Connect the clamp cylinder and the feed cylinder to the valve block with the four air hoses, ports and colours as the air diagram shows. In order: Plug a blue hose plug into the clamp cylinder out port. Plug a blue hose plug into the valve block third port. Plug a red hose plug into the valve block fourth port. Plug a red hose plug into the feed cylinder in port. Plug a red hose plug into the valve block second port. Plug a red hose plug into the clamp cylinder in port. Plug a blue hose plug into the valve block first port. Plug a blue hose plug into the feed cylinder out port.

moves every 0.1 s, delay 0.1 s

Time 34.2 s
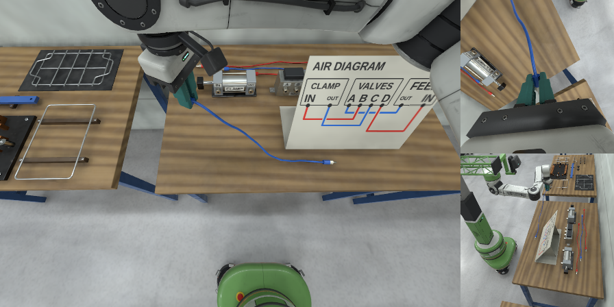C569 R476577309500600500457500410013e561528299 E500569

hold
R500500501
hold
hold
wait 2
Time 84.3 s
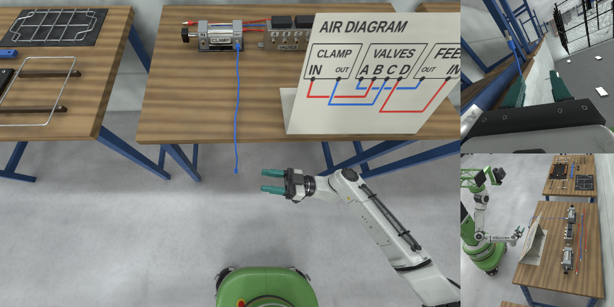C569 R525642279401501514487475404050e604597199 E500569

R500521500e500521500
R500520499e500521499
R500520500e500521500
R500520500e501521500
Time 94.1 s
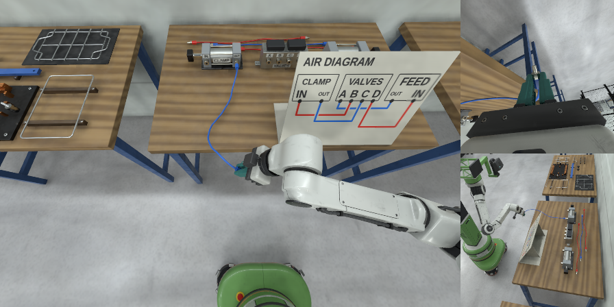C569 R505632284449585509473494404013e611585238 E500569

R500483500e499481499
R500487500e499483498
R500493500
hold
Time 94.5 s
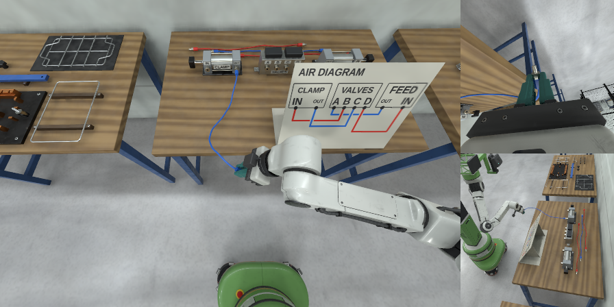C569 R505634284449585509473494404013e611586238 E500569

hold
hold
hold
hold
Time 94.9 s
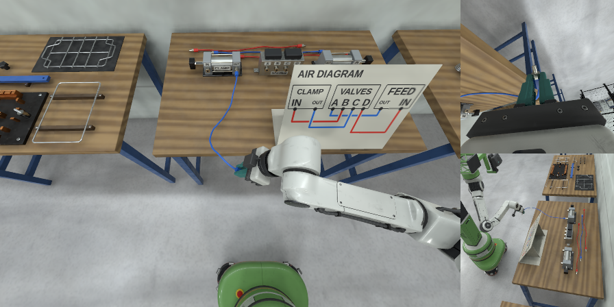C569 R505634284449585509473494404013e611586238 E500569

R501498501500499499500
R501496502500498498500
R502494504500497496500
R504491506500495493500
R505488508500493491500
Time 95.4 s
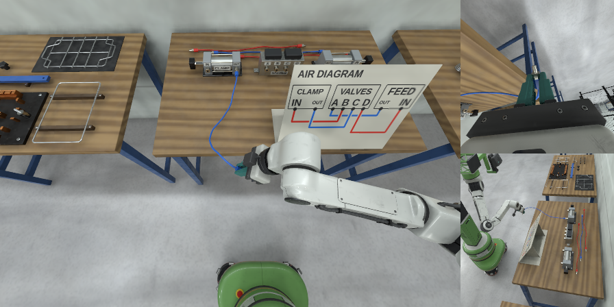C569 R506633285451587508475495403013e611584241 E500569

R505485510501491490500
R505484511501490489500
R505484512501490488500
R505484512500491488500
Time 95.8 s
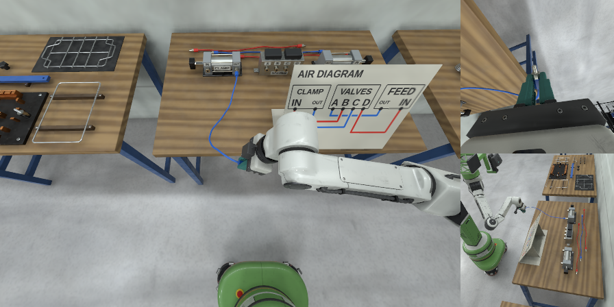C569 R508627289464593504486498401013e609575255 E500569

R505483511500491489500
R505483511501491489500
R505483511501490489500
R505483511501490489500
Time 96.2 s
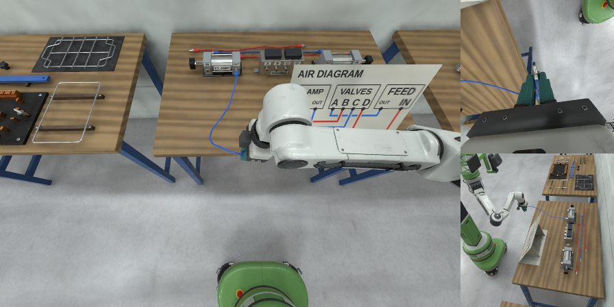C569 R510621294479598500499500400013e605564269 E500569

R505484511500491489500
R504487510500493490500
R503489509500494492500
R502493506501496495500
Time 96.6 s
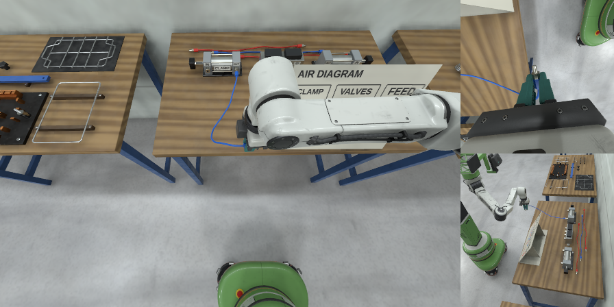C569 R512614299495600499512500401013e599553278 E500569

R502495504501497497500
hold
hold
hold
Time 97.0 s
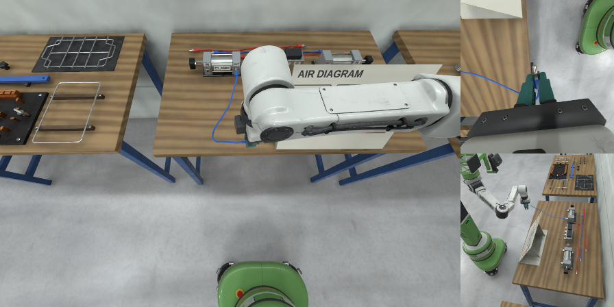C569 R513612300500600500517500402013e597550281 E500569

B501500500
B504500500
B509500500
B515500500
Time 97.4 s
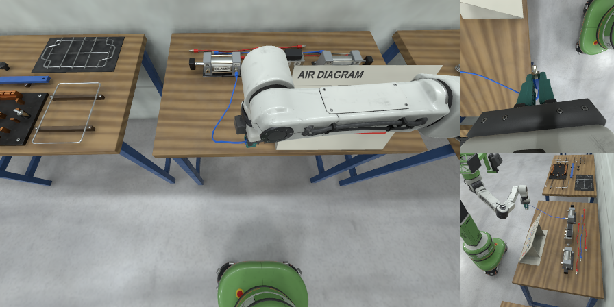C569 R513612300500600500517500401013e597550281 E500569

B519500500
B523500500
B527500501
B530500501
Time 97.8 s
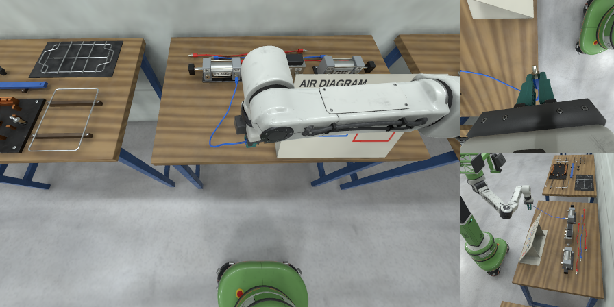C569 R513612300500600500517500401013e597550280 E500569

B533500500
B535500500
B537500501
B538500501
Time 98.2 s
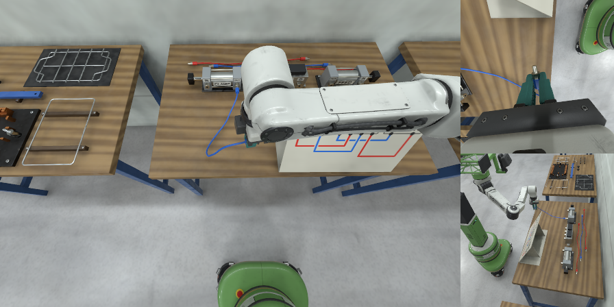C569 R513612300500600500517500401013e597550279 E500569

B537500500
B536500500
B535500501
B534500501
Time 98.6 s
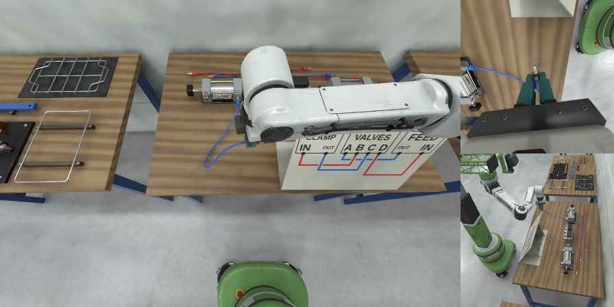C569 R513612300500600500517500401013e597550279 E500569

B531500500
B527500500
B524500500
B520500500
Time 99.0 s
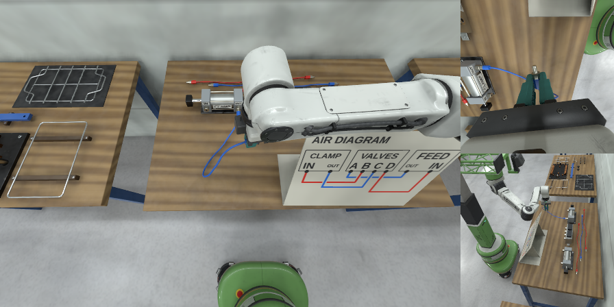C569 R513612300500600500517500401013e597550280 E500569

B515500500
B509500500
B504500500
hold
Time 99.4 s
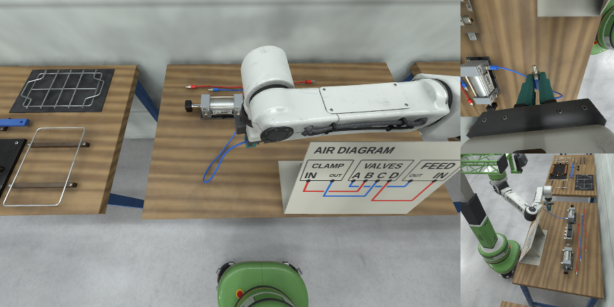C569 R513612300500600500517500401013e597550281 E500569

hold
R500500501500499500500
R501500502500497500500
R502500504500494500500
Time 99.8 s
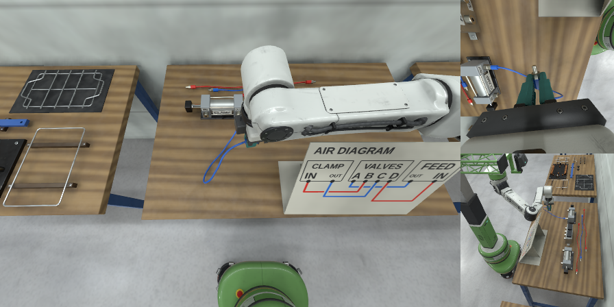C569 R513612301500600500518500402013e597550281 E500569

R503500507500491500500
R504501510500488500500
R507501512500486500500
R509502512500484500500
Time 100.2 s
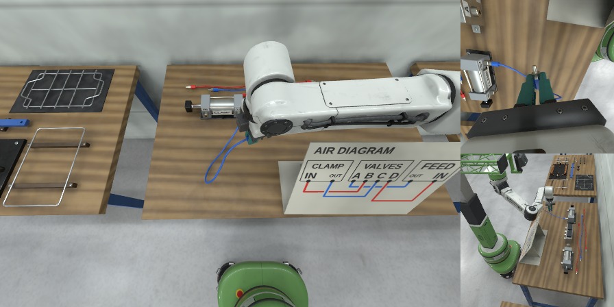C569 R515613304501600499532499405013e597549281 E500569

R511503512500484500500
R513504512500484500500
R514504512500484501500
R515504512500484500500
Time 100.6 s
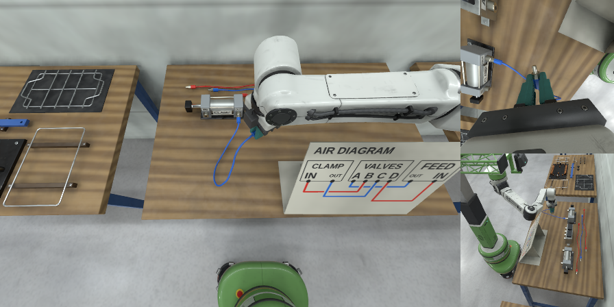C569 R520614309501600499554499416013e599546281 E500569

R515505512501484500500
R516505512501484500500
R517506512500485500500
R518506512500485500500e507492497
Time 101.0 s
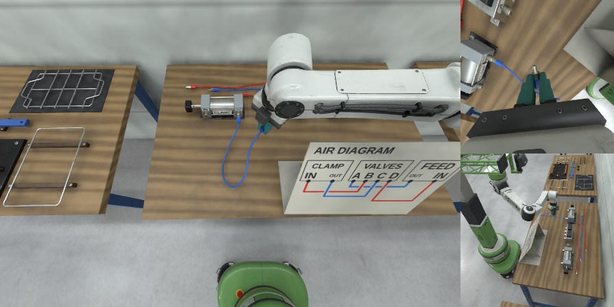C569 R526617314501600500572500431013e603545278 E500569

R519507512500484500500
R520507512500484500500
R521509512500484500500
R523511511500484500500
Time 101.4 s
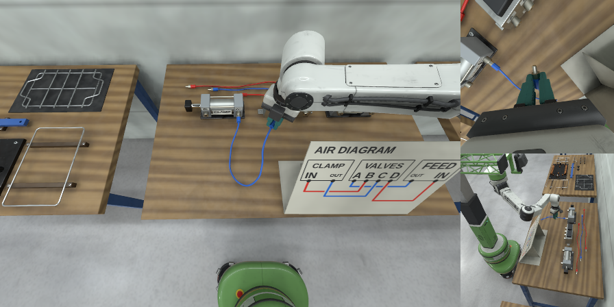C569 R534619319501600500586499449013e606541277 E500569

R527513510500484500500
R530516511500484500500
R532519510500484500500
R532521510500485500500e508502491
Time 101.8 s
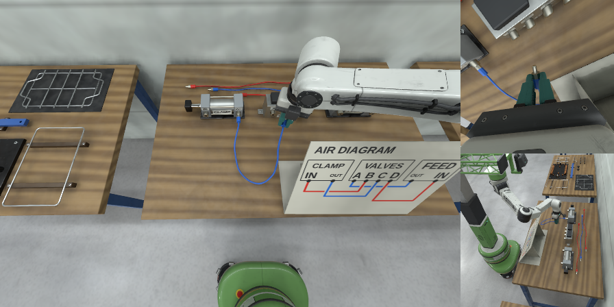C569 R546626324501600499596499471013e610542273 E500569

R530522511501485500500
R529523512501485500500
R526525512500487500500
R520522511500490500500
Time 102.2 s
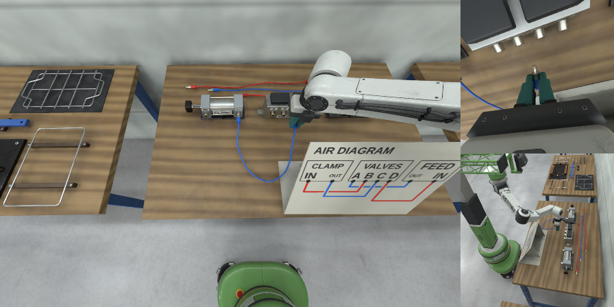C569 R559636328501600500600499492013e612544270 E500569

R513520509500494500500
R508514507501497500500
R504509504
R502503502
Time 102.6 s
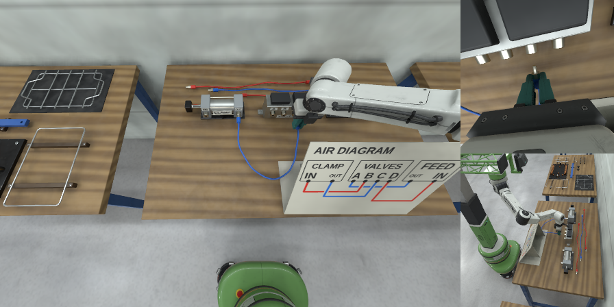C569 R564644332500600500600500500013e611548270 E500569

hold
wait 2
R500499499500499500500
R500500500
R501501501
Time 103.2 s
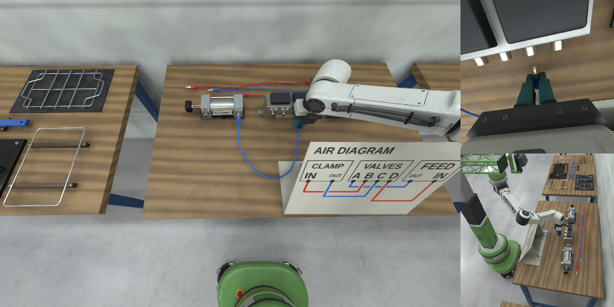C569 R564644332501600500600499500013e611549270 E500569

R500502502
R500503505
R499504507
R500504506
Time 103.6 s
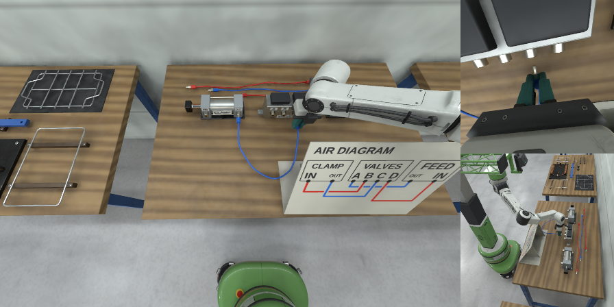C569 R565645333501600500600499501013e610549270 E500569

R500503503
R500501502
hold
hold
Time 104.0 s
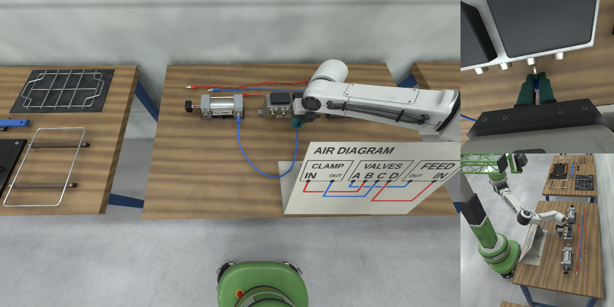C569 R565647335501600500600499501013e609550271 E500569

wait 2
R500500501
R500500502
R500499503499500500500
R500499503
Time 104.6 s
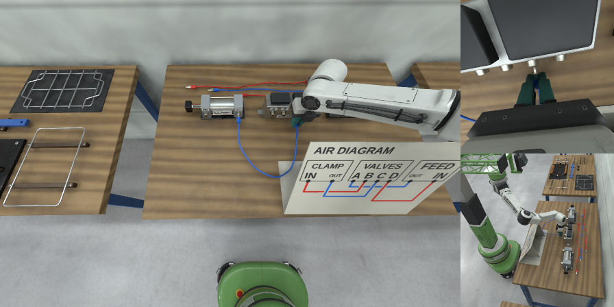C569 R564647336500600500600500501013e608551272 E500569

R500499503
R500499502
R500499503
hold
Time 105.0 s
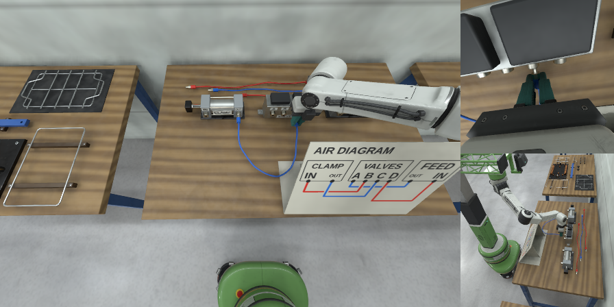C569 R565647337501600499600499501013e607551273 E500569

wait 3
R500500504
R500500503
R499499503
R500498503
hold
R501498503
hold
hold
R502499504
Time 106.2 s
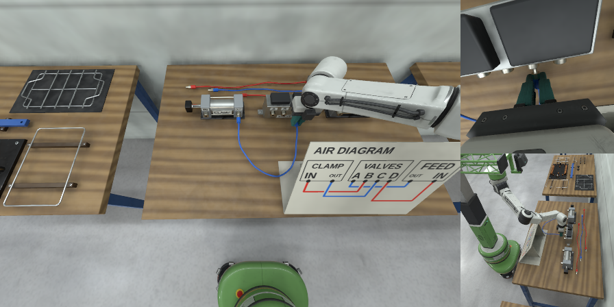C569 R565647337500600498600500501013e607551273 E500569

hold
R501500503
R500500503
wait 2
R499500503
R498499503
hold
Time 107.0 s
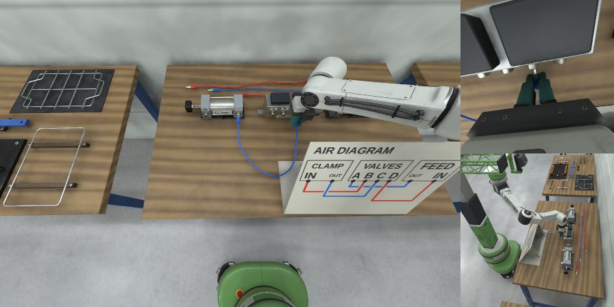C569 R565647337501600499600499501013e607551273 E500569

R499498503
R498497503
R498496503
R499495503
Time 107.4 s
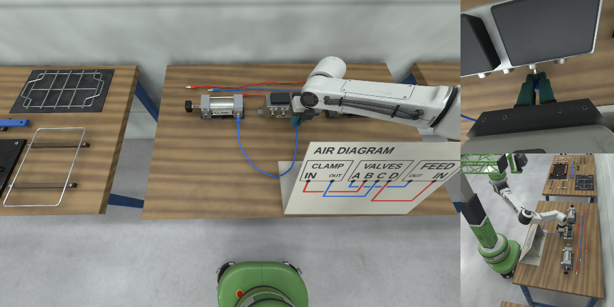C569 R564646337501600498600499501013e607551273 E500569

R502496503
R503498503
R504498504
R504499504
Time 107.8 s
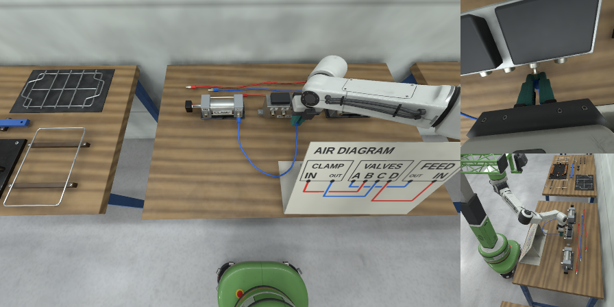C569 R564646337500600499600500501013e607550273 E500569

R504500503
R505501503
hold
R503501503
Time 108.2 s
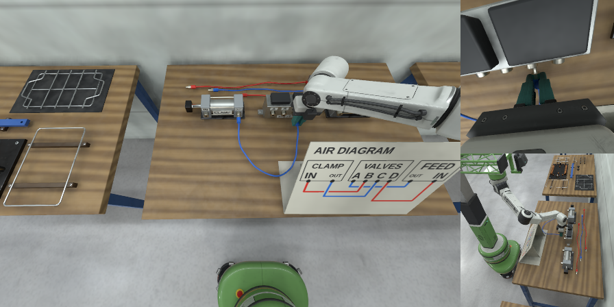C569 R565646337500600499600500501013e608550273 E500569

R502501503
R500501503
R499501503
hold
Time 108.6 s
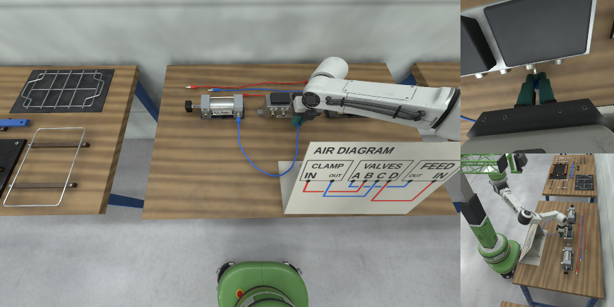C569 R565647337501600499600499501013e608551273 E500569

R498501503
R497500503
R496500503
R497499503
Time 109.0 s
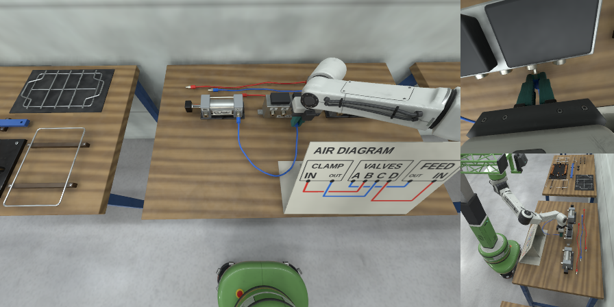C569 R565647337501600499600499501013e607551273 E500569

R497498503
R497497503
hold
R498497503
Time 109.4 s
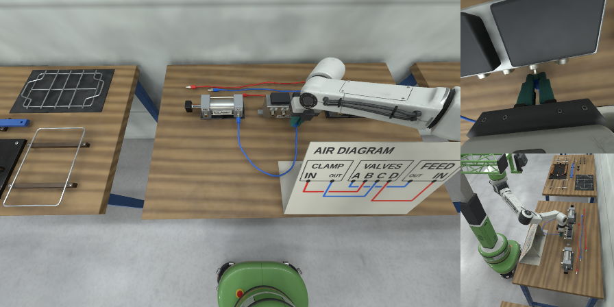C569 R564647337501600499600499501013e607551273 E500569

R499496503
hold
R500496503
R500496504
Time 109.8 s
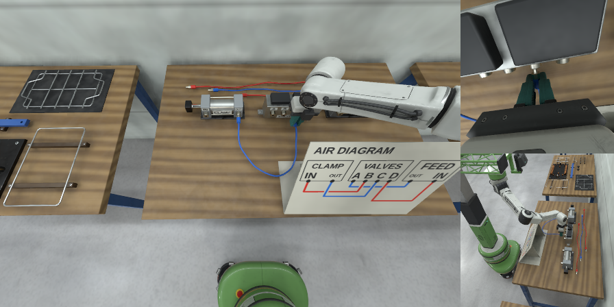C569 R564647337501600499600499501013e607551273 E500569

R501496504
R502496503
hold
R502496504
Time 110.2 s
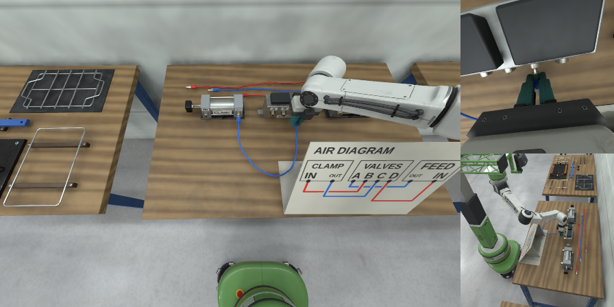C569 R564646337500600498600500501013e607551273 E500569

R502496504
R503497504
hold
R501499501
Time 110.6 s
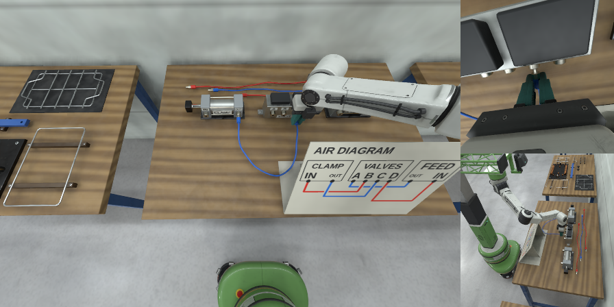C569 R564645338500600499600500501013e607550273 E500569

R501499501
R501499502
R500499503
R500499504
R500499504
R501499505
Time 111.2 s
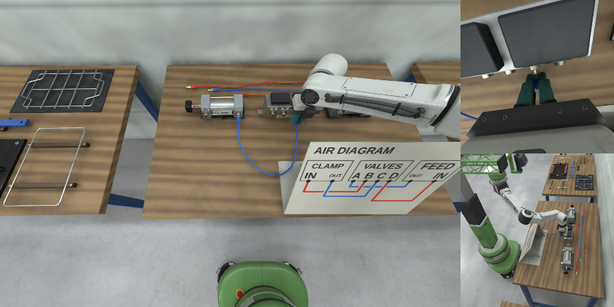C569 R564645338500600499600500501013e607550273 E500569

R501499505
R501499505
R500499506
R500499507
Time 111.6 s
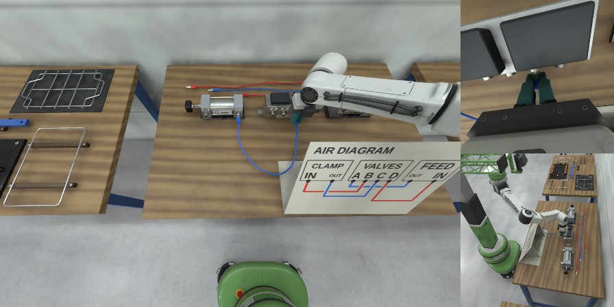C569 R564645339500600499600500501013e606551274 E500569

R500499507
R500499507
R500499508
R500498508
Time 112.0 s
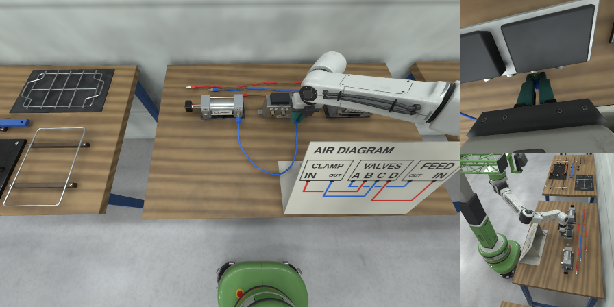C569 R564645340501600498600499501013e605551275 E500569

R500498507
R500498507
R500498508
hold
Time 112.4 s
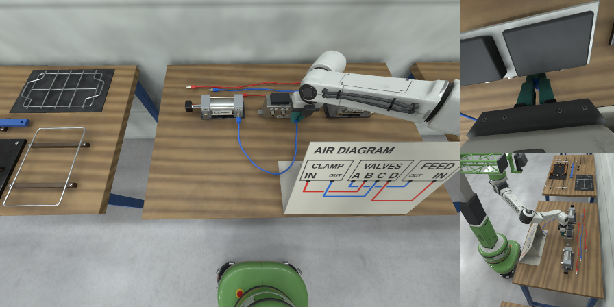C569 R564645340501600498600499501013e605551275 E500569

R500498509
R500500500500500500500
hold
hold
hold
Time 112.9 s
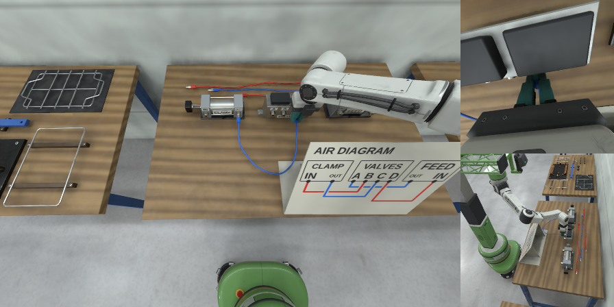C569 R564645340501600498600499501013e605551275 E500569

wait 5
R500500499
hold
hold
hold
R500500498
hold
hold
R500500497
hold
hold
hold
hold
R500499500500500500500
hold
hold
hold
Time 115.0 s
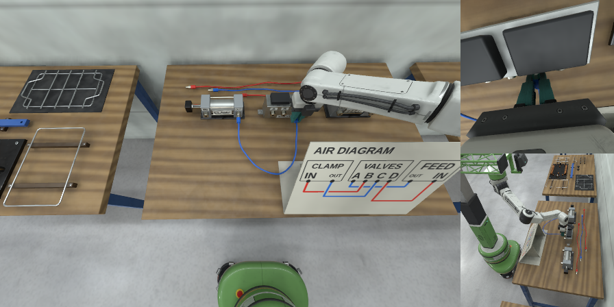C569 R564645340501600499600499501013e605551274 E500569

R500499499500500500516
hold
hold
hold
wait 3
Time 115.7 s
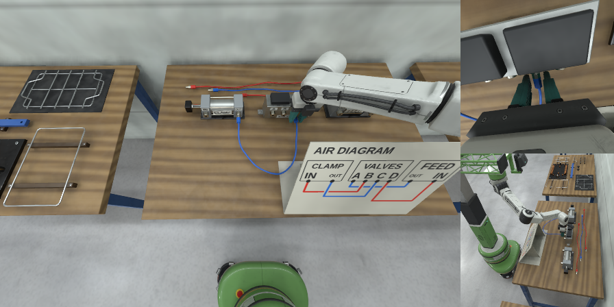C569 R564645340501600499600499501029e605551274 E500569

R500500500
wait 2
R500496498
R500492497499500500500
R501485497
R500478497499501500500
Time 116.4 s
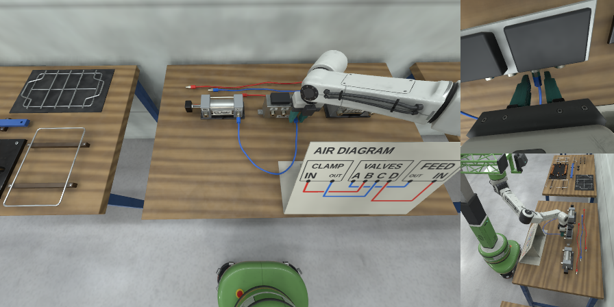C569 R564644339501600498600499501029e606550274 E500569

R498472496500504500500
R496469496500509500500
R494470496500513500500e507483499
R491471496500515500500
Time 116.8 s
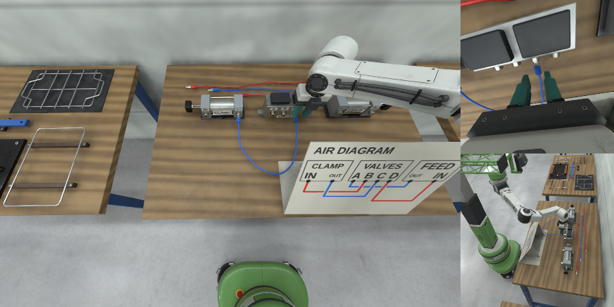C569 R563633338500600498600499494029e609545273 E500569

R486473496500516500500
R483475496500517500500
R479479496500517500500
R476483496500516500500
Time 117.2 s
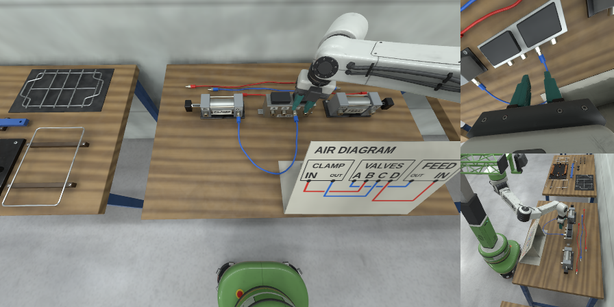C569 R558621336500600498596499471029e611538273 E500569

R477487496500513500500
R482491497500511500500
R487495497500507500500
R491498498500504500500e495497504
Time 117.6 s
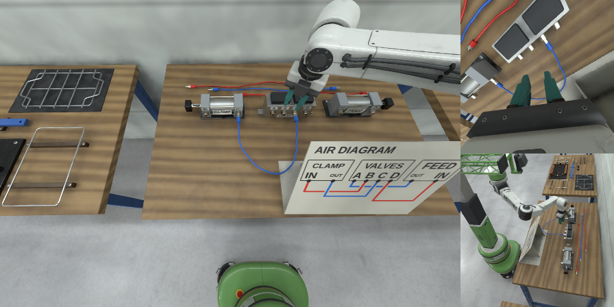C569 R549615335500600499588499453029e608537276 E500569

R495499499500502500500
hold
hold
hold
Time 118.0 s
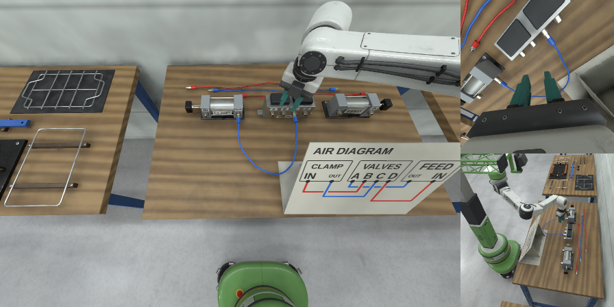C569 R547616334500600499586499449029e607537277 E500569

hold
B502500500
B506498500
B511496500
B517495500
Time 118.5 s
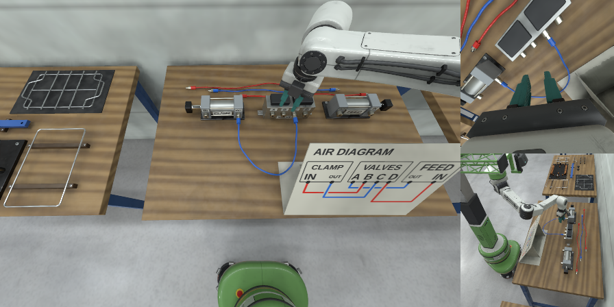C569 R547616335500600499586499449029e607537277 E500569

B523493500
B527492499
B531491499
B533490500
